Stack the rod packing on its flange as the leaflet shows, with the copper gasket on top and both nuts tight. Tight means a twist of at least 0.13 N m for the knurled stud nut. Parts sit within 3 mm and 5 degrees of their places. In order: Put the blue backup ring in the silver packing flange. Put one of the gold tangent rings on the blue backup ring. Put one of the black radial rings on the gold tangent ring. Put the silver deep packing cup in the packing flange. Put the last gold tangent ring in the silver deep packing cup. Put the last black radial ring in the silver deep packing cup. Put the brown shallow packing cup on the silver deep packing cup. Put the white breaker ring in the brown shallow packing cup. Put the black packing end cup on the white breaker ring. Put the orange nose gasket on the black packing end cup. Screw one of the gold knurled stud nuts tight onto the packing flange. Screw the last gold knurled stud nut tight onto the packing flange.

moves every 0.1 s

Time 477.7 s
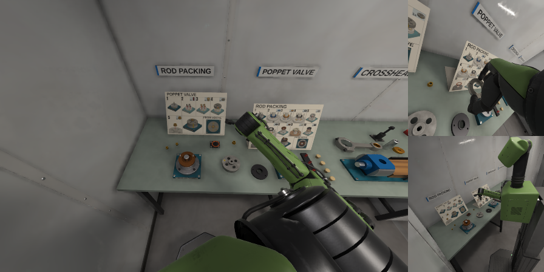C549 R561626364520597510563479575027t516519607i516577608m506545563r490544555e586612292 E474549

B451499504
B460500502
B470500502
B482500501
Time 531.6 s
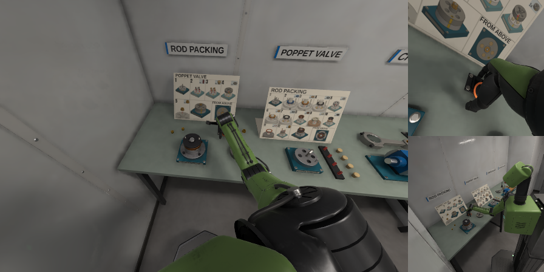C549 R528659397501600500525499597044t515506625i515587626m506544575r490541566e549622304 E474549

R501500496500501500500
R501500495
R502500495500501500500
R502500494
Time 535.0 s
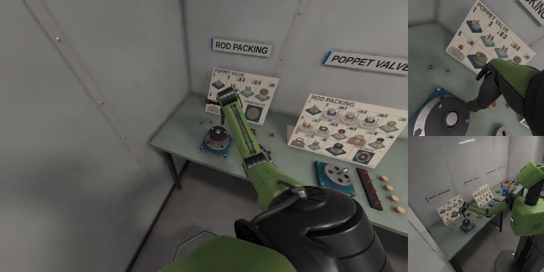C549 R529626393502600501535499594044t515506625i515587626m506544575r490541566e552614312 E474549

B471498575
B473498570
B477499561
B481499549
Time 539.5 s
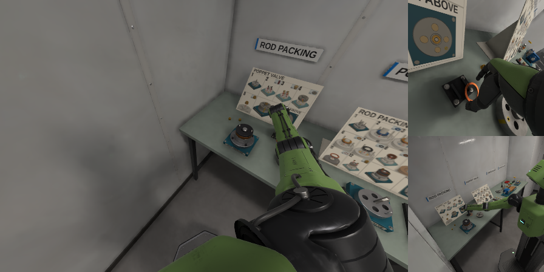C549 R619658384501600498598499482044t515506625i515587626m506544575r490541566e576597316 E474549

R500508500501498500500
R500505500
R500502500500499500500
hold
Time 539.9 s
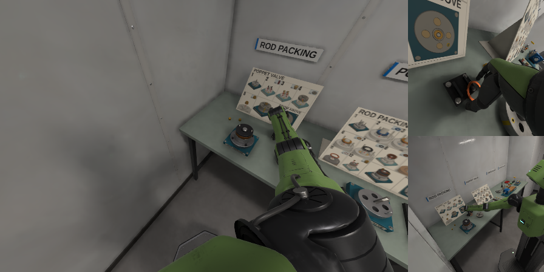C549 R619660384501600499599499484044t515506625i515587626m506544575r490541566e576598315 E474549

hold
R500500500
R499501500
R499503500500499500500
R499503500
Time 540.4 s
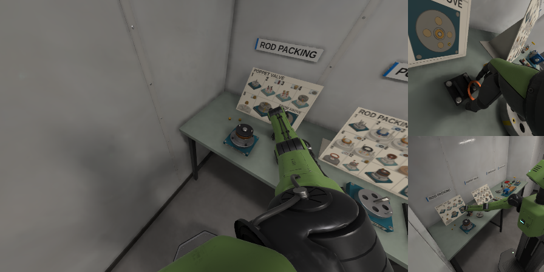C549 R619661384501600499599499485044t515506625i515587626m506544575r490541566e576598315 E474549

R500503499500499500500
R500500500500500500500t500502500i500497500m500500499
Rt500507500i500492500m500500497r500500498
Rt500510500i501490500r500500497
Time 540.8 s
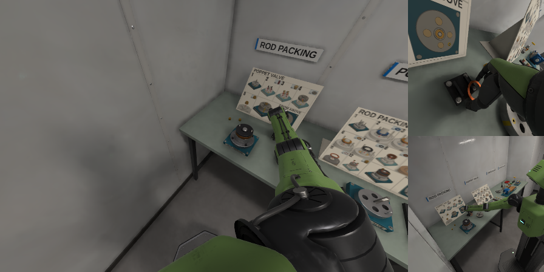C549 R619661384501600499599499485039t515510625i515583626m506544573r490541565e576598315 E474549

Rt500509500i501492500m500500497
Rm500500497r500500497
Rt500509499i500491499m500500497r500500497
Rt500505499i500495499m500500497
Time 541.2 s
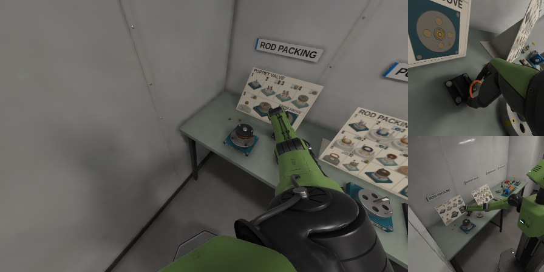C549 R619661384501600499599499485026t515518624i516574625m506544569r490541561e576598315 E474549

R500500499t500508499i500492499m500500497r500501497
Rt500508499i500493499m500500497
Rm500500497r500501497
Rt500507499i500495499m500500497
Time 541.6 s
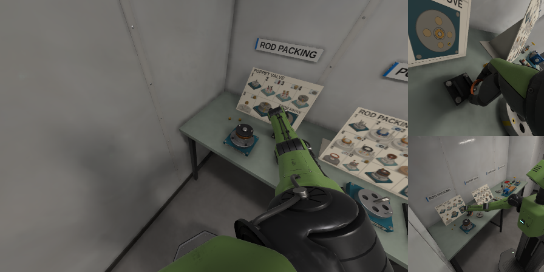C549 R619661384501600499599499485015t515525623i516567624m506544565r490542557e576598315 E474549

R499499499500500500500t500504500i500497500m500501498r500501498
Rt500501500i500500501m500501500r500501500
Rt500501500i500500501m500500502r500500501
Ri500499500
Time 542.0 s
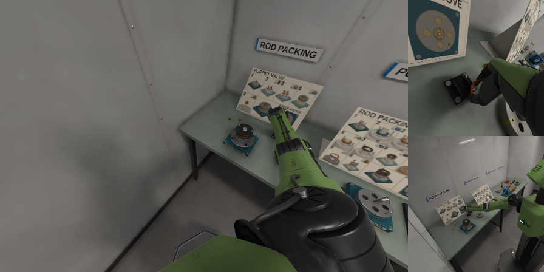C549 R619660384501600498599499485014t515527624i516567625m506544565r490543557e576598315 E474549

Rt500504500i500495499
Rr500500501
R499500499500501500500t500502500i500498500
R499501497500503500500t500499500i500502501r500500499
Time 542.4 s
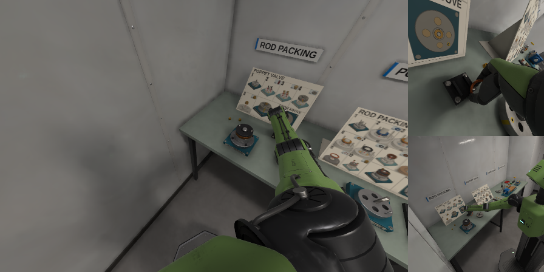C549 R619660384501600498599499484012t515528624i515565625m506544566r490542558e576598315 E474549

R498501495500505500500r500500499
R498501495500506500500i500501500
R498501495500506500500
R498500495500506500500
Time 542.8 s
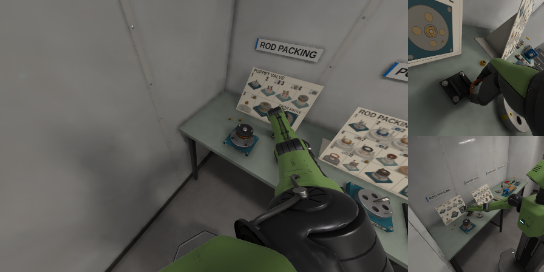C549 R618661382501600498597499476014t515526624i515567625m506544566r490542557e575598315 E474549

R498500494500507500500
R498499494500507500500
R498499495500506500500m500500499
R498499494500506500500t500500499
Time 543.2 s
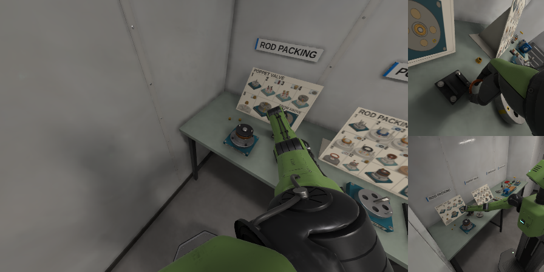C549 R618660379501600498595499467014t515526624i515567625m506544565r490542557e575598316 E474549

R498500494500507500500
R498500494500507500500
R498499495500507500500m500500501
R498499495500507500500
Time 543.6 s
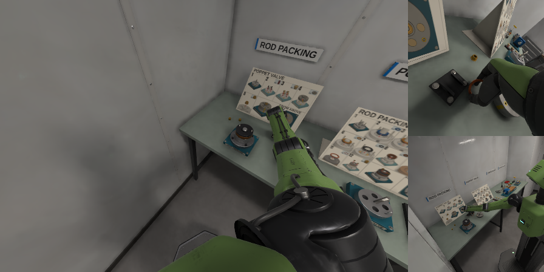C549 R617660377501600498591498458014t515526623i515567625m506544565r490542557e574598316 E474549

R498499494500507500500t500500501
R498499494500507500500
R498499494500507500500
R498500495500507500500
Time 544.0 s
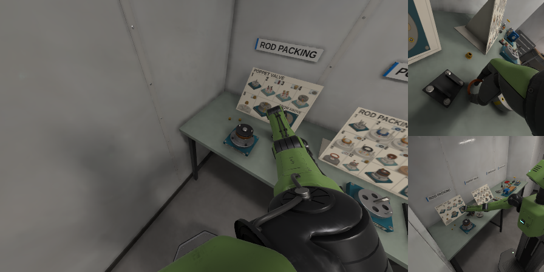C549 R616660375501600498586498449014t515526624i515567625m506544566r490542557e574597317 E474549

R498500496500505500500
hold
R499500498500501500500
R500500499
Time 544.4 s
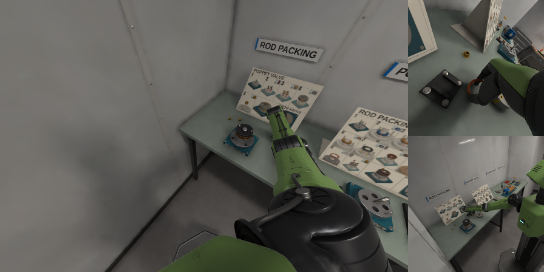C549 R616660374501600498584498446014t515526624i515567625m506544566r490542557e573597318 E474549

hold
hold
R500498500501503500500t500492500i500508500m500500501r500500502
R499497500501506500500t500480500i500517501m500501503r500499505
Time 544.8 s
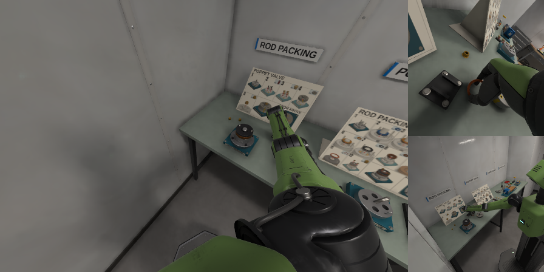C549 R616660374501600498582498443021t515522624i515572625m506544566r490542558e573596318 E474549

Rt500476500i500522501m500500506r500499505
Rt500484500i500516500r500499505
Rm500499505r500499504
R500499500
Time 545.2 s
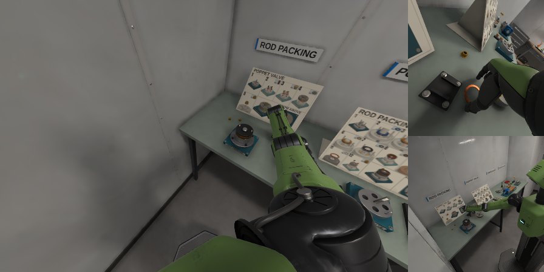C549 R616660374501600499581499441050t515502624i515591626m506544573r490540565e573595319 E474549

R500497500500502500500
R500493500500503500500r500500501
R500489500500504500500
R501487499500505500500
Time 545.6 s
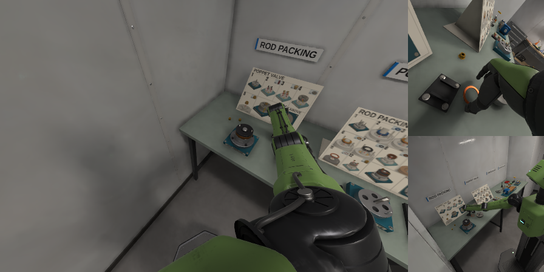C549 R616657374500600499578499438050t515502624i515591625m506543574r490540566e573594319 E474549

R501489499500504500500
R500493499
R499496500500501500500
hold
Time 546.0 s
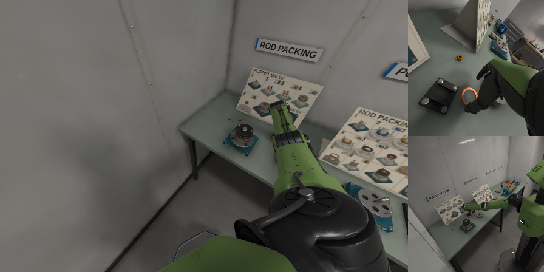C549 R616654374500600499576499435050t515502624i515591625m506543574r490540566e573593320 E474549

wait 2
Ri500501500
Rt500497500i500505500
Rt500492500i500510499
Rt500488499i500512498
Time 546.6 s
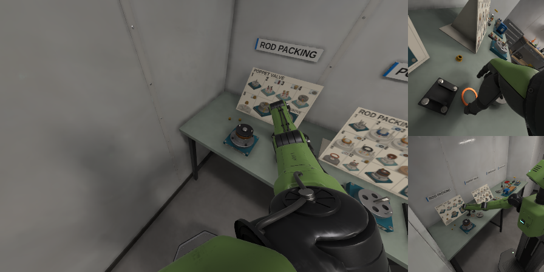C549 R616654374500600499576499435060t515496624i515599625m506543574r490540566e573593320 E474549

Rt500490499
Rt500494499
hold
R499500500i500501500
hold
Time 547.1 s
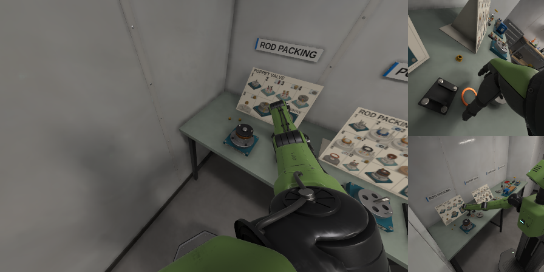C549 R616654374500600499576499435072t515488623i515606624m506543574r490540566e573593320 E474549

hold
hold
R498502500500499500500t500506501i500494502
R496506500499498500500t500511502i500488502
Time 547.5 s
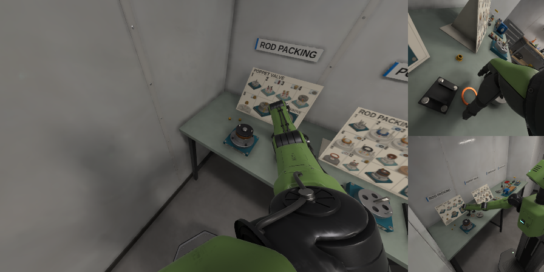C549 R615655374500600498577499436066t515492624i515602625m506543574r490540566e573593320 E474549

R494510499499496500500t500513501i500489501
R495513499500496500500t500511498i500489497
R497514500500496500500t500510492i500490490
R498514500501496500500t500509488i500493492
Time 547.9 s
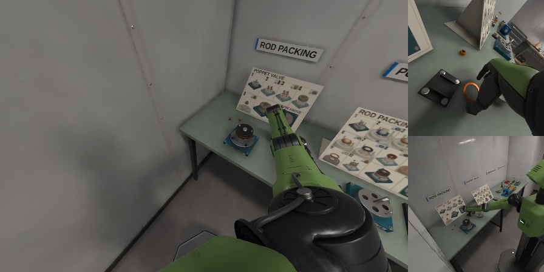C549 R614660374500600498580498440042t515508620i515585619m506543574r490540566e572596319 E474549

R499512500501497500500t500503494i500496492
R499510500501497500500t500503494i500498495
R500507500t500505498i500495498r500500499
R500505500t499502497i500499499r500499500
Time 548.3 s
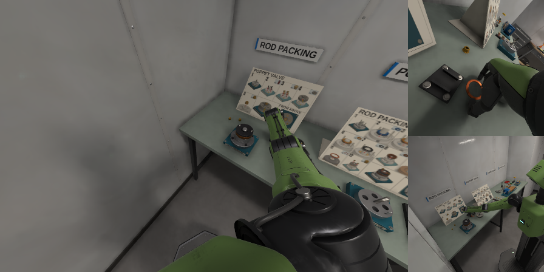C549 R614663374500600499582499443034t515513613i515580614m506543574r490540566e571597318 E474549

Rr500500501
Rt500499499i500502499r500500501
hold
Rt500499500
Rt500501498i500500499
R500503500500499500500t500503500i500497500m500500499r500500499
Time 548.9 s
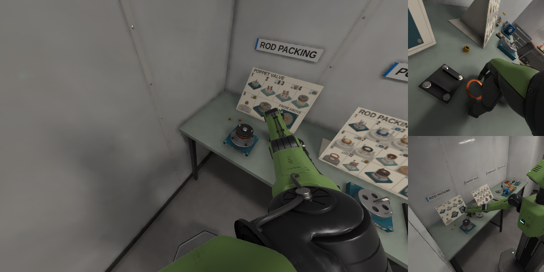C549 R614664374500600499582499443035t515512611i515582612m506543574r490540567e571597318 E474549

R500504500500498500500t500505500i500495499m500500497r500500497
R500504500t500504500i500495499
Rm500500497r500500497
Rm500500497r500500497
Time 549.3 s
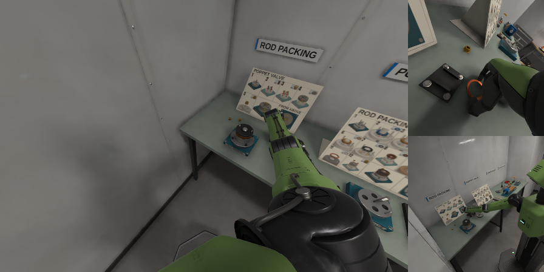C549 R614664374500600499583499444030t515516610i516577611m506543571r490540563e572598318 E474549

Rt501502500m500500497r500500497
Rm500500497r500500497
R500504499499499500500m500500497r500501497
R500505499499498500500t501503500m500500497
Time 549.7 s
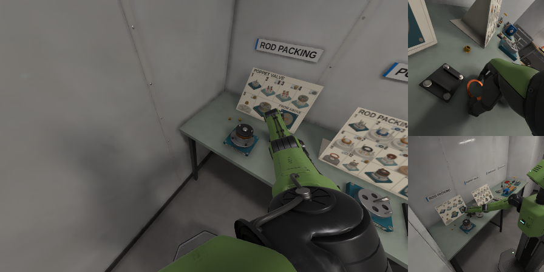C549 R614664374500600499583499445030t515515610i516577610m507544567r490541559e572598318 E474549

hold
Rt500503500i500498500m500501499r500501499
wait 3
Rt500503499i500498499
R500503499500501500500m500500501r500500501
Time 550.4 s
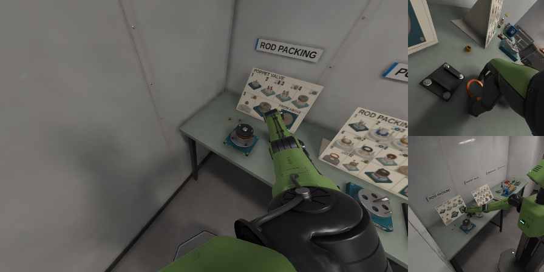C549 R614665374500600499584499446030t515515609i516577609m506544565r490542558e572598318 E474549

Rm500500502
Rr500500502
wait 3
R500503500m500499501
Rr500499501
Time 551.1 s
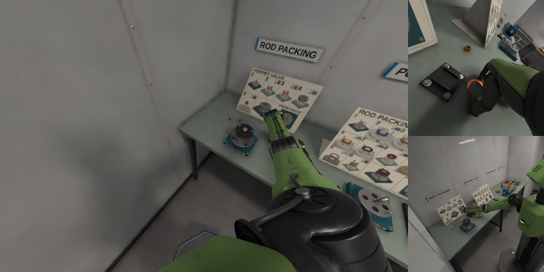C549 R614665374501600499584499445030t515515608i516577609m506544567r490542560e572598318 E474549

Rm500500501
Rm500500501
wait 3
R501502499
R501500499
R500499499499501500500
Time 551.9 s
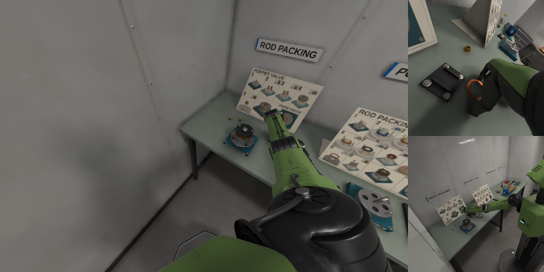C549 R614665374501600499584499445030t515516608i516577609m506544568r490541561e572598318 E474549

R500497500500502500500i500498499m500500499r500500499
R500496500500502500500
R500495500500502500500t500504499i500497499m500500498r500501499
R499495500500502500500m500501498r500501498
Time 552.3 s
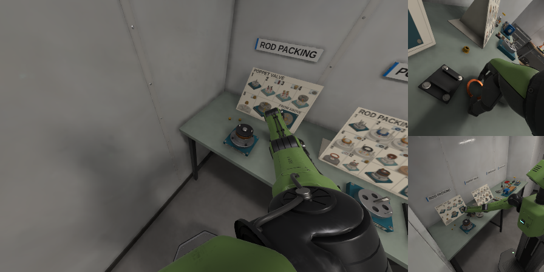C549 R614663374501600499582499443029t515516608i516577609m507544567r490542560e571597318 E474549

R500496500500502500500m500500497r500501498
R500497500m500501497r500501497
hold
hold
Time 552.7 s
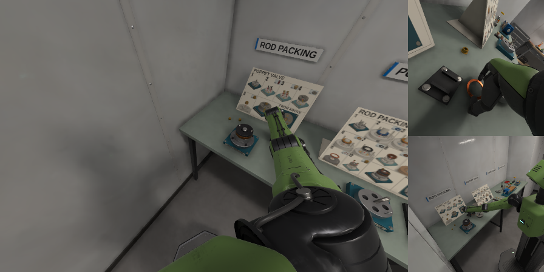C549 R614662374500600499581499442030t515516608i516577609m507545563r490543556e571597318 E474549

Rm500500499
hold
R500496500500502500500
R500490500500505500500
R499479503501509501500
R498469507502511502500
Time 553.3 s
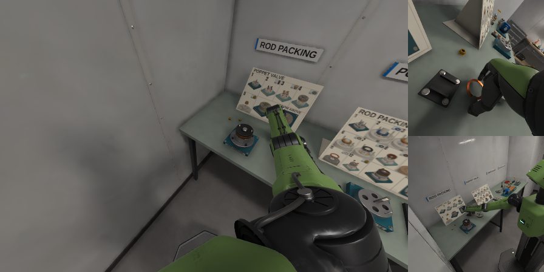C549 R614658374500600499577500436030t515516608i516577609m507545563r490543556e572594320 E474549

R496464512503509503500
R493465515504504503500
R489468518504497503500
R485470519503491503500
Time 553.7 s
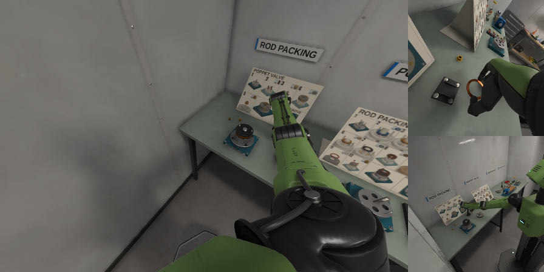C549 R611644380496600505573506432030t515516608i516577609m507545563r490543556e572588323 E474549

R481474519503486502500
R477478518503483501500
R476483516502482500500
R476486513501481500500
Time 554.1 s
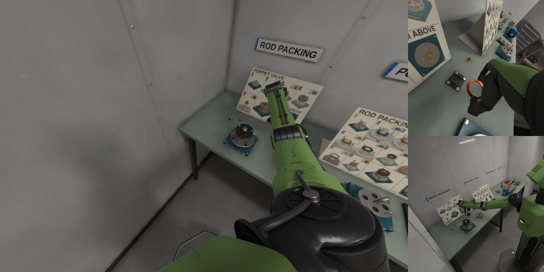C549 R602635388493600507586510450030t515516608i516577609m507545563r490543556e571590323 E474549

R476488511501481500500
R476491509501481499500
R475492507501481499500
R475494505500481499500
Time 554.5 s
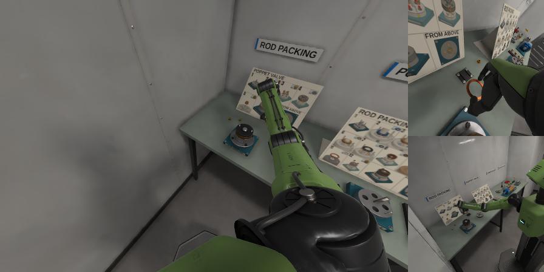C549 R592631392492600506596509475030t515516608i516577609m507545563r490543556e570595320 E474549

R476495503500482499500
R475497502500482498500
R474499500500481498500
R474499498500481498500
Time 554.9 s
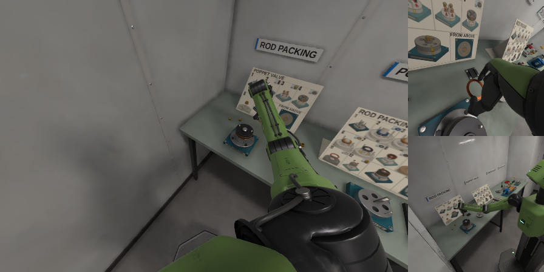C549 R582629392493600504600507501030t515516608i516577609m507545563r490543556e569600317 E474549

R475499496499481498500
R474501495499482498500
R474502494499482498500
R473503492499481498500
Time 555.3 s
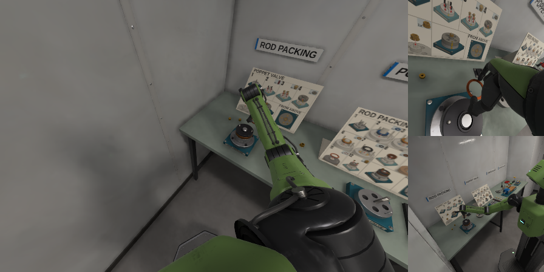C549 R573630391496600502597504524030t515516608i516577609m507545563r490543556e569605313 E474549

R474503490499481497500
R475504489499482498500
R478505489500484498500
R481506489500486498500
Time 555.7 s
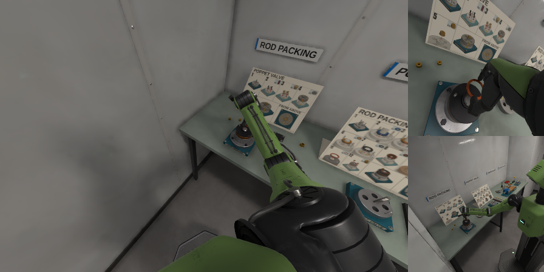C549 R562631386500600500586500551030t515516608i516577609m507545563r490543556e569611308 E474549

R487507492499490499500
R492507495499494500500
R496505498
hold
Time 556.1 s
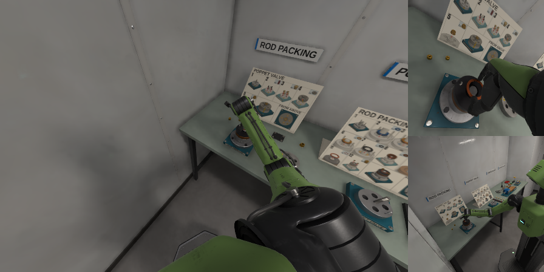C549 R558634383501600499580499559030t515516608i516577609m507545563r490543556e569614305 E474549

hold
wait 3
R500500501
hold
hold
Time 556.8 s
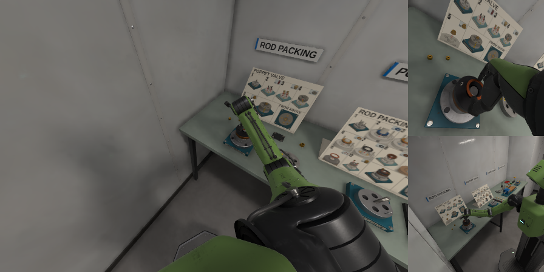C549 R558634384501600499581500559030t515516608i516577609m507545563r490543556e568613305 E474549

hold
R501501500
R501504500e501504499
R500506500e501507500
hold
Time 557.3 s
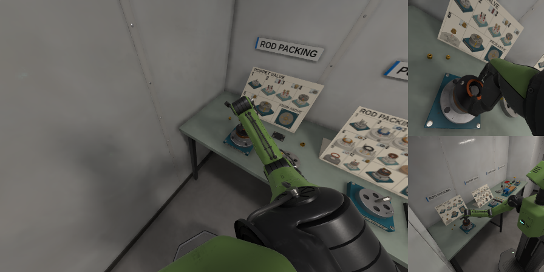C549 R558634384501600499581500559030t515516608i516577609m507545563r490543556e568614305 E474549

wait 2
R500500499
R500500499500500500500
hold
R500501499
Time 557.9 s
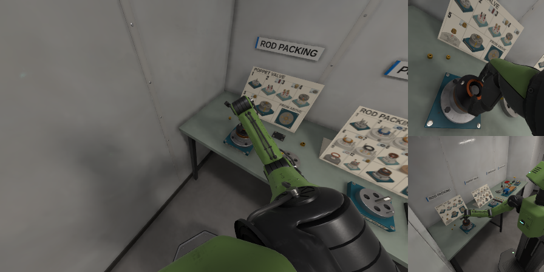C549 R558634383501600500581500559030t515516608i516577609m507545563r490543556e568614305 E474549

R500501498
R499501498
hold
hold
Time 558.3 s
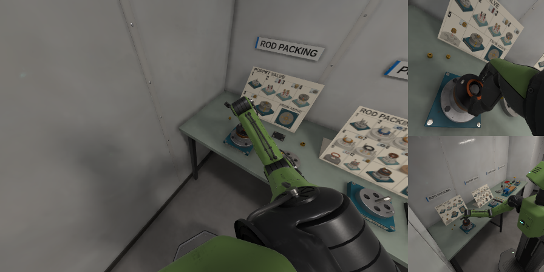C549 R558634383501600500581500559030t515516608i516577609m507545563r490543556e569614305 E474549

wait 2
R500501500
R500502500
R500503500e501504500
R500503500e501505500
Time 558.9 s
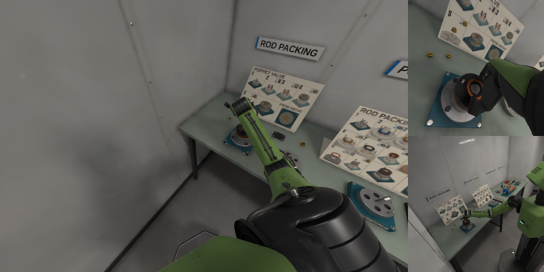C549 R558635383501600500581500559030t515516608i516577609m507545563r490543556e569614305 E474549

R500503500e501505500
hold
R500501499
hold
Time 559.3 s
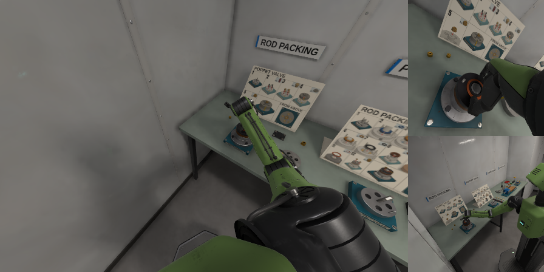C549 R558635383501600500581499559029t515517608i516577609m507545563r490543556e569614305 E474549

hold
R500500500
hold
Rt500503499
Rt500501500i500499500
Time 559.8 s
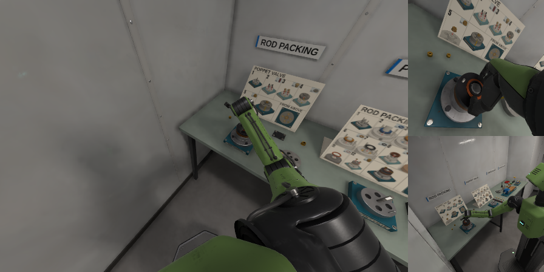C549 R558635383501600500581499559029t515517608i516577609m507545563r490543556e569614305 E474549

R500498500t500499501i500501501
R500495500t499499502i499502504
R500491500500501500500t500498503m500500501
R500485500t500497502i500502502m500499505r500498504
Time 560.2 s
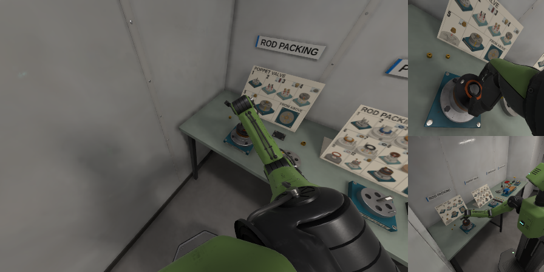C549 R558632383501600499581499558032t515515611i515579613m507545563r490543556e569613306 E474549

R500480500501501499500i500502500m500500506r500497506
R500481500501499499500t500498501m500500506r500498507
R499486500501497498500m500500506r500500505
R499492500m500499505r500500504
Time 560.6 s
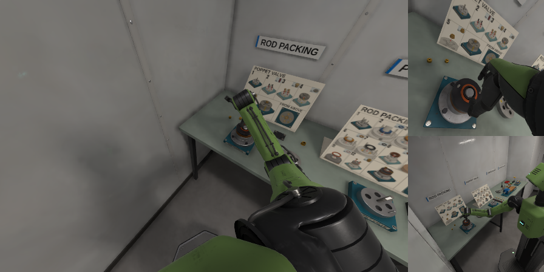C549 R558625383503600501580497560035t515513612i515581612m507544572r490540564e569611308 E474549

Rt500499500
hold
hold
Rm500500501 B502500497
B510500485
